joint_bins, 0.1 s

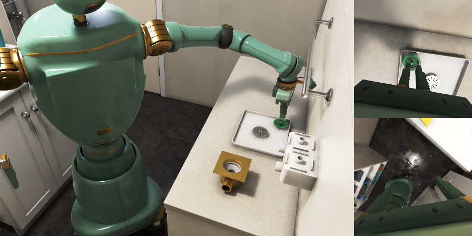R joints -14 126 27 116 -87 86 -166, 445 -330 230, 0 0 -100, 0 -100 0, 110. L joints -24 75 37 87 106 -100 56, 378 647 68, 10 7 -99, 59 -80 0, 14. Torso joints 232. Camera 1015 -121 781, -70 34 -63, 44 90 -1

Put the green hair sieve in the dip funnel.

128 128 128 128 128 128 128 255 128 131 124 126 129 130 128 33 128
